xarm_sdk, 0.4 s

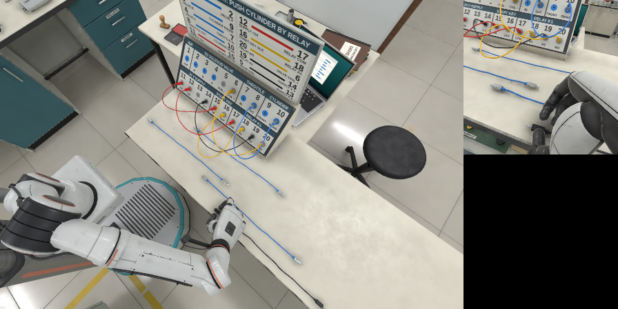R 400 -455 16, 0 46 -89, 100 1 0, 8, tips 24 46 155, 25 88 157, 9 62 105, -14 57 94, -30 55 84. Base. Camera 399 -587 892, 24 26 -93, 65 -76 -5
arm.set_servo_cartesian([400.0, -455.0, 16.0, -179.9, -27.3, 90.3])
arm.set_gripper_position(47)
arm.move_thumb(24.4, 46.0, 154.8)
arm.move_index(24.9, 88.0, 156.9)
arm.move_middle(9.0, 61.7, 105.2)
arm.move_ring(-13.9, 56.7, 93.6)
arm.move_little(-30.1, 55.5, 84.4)
base.move(0.0, 0.0, 0.0)

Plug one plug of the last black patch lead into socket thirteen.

arm.set_servo_cartesian([399.7, -453.9, 11.4, -180.2, -27.1, 90.1])
arm.set_gripper_position(46)
arm.move_thumb(24.4, 45.8, 154.8)
arm.move_index(24.9, 87.8, 156.7)
arm.move_middle(8.7, 62.2, 105.2)
arm.move_ring(-14.0, 57.2, 93.3)
arm.move_little(-29.8, 55.5, 84.6)
base.move(0.1, 0.3, 0.0)
